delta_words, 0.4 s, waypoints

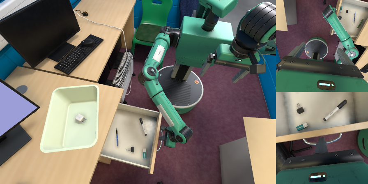R 171 908 198, -41 91 10, 22 0 97, 0. L 313 398 317, 0 100 0, -97 0 23, 110. Camera 1009, 2 86 52, 100 -2 0

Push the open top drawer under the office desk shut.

R left 39 away 8 tipaway 1 tipleft 5 open 1 L right 0 tipaway 0
